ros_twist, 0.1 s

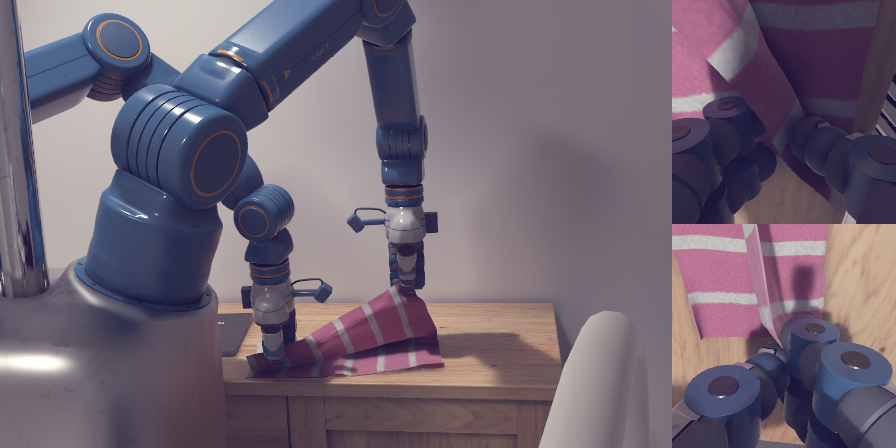R 472 -368 121, 0 0 -100, 99 13 0, 0, tips 0 -4 116, 17 8 119, -17 7 119. L 379 -177 36, 17 1 -99, -98 -12 -17, 8, tips 0 15 116, 15 -15 119, -15 -15 118. Camera -969 -538 496, 96 19 -19, 18 -98 -5

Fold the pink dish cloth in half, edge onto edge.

right_twist: {linear: {x: 0.000, y: 0.000, z: 0.000}, angular: {x: 0.00, y: 0.00, z: 0.00}}
right_gripper: {position: 0.001}
right_thumb: {thumb_x: 0.000, thumb_y: 0.000, thumb_z: 0.000}
right_index: {index_x: 0.000, index_y: 0.000, index_z: 0.000}
right_middle: {middle_x: 0.000, middle_y: 0.000, middle_z: 0.000}
left_twist: {linear: {x: 0.000, y: 0.000, z: 0.000}, angular: {x: 0.00, y: 0.00, z: 0.00}}
left_gripper: {position: 0.000}
left_thumb: {thumb_x: 0.000, thumb_y: -0.013, thumb_z: 0.001}
left_index: {index_x: 0.000, index_y: 0.020, index_z: -0.004}
left_middle: {middle_x: 0.000, middle_y: 0.020, middle_z: -0.004}
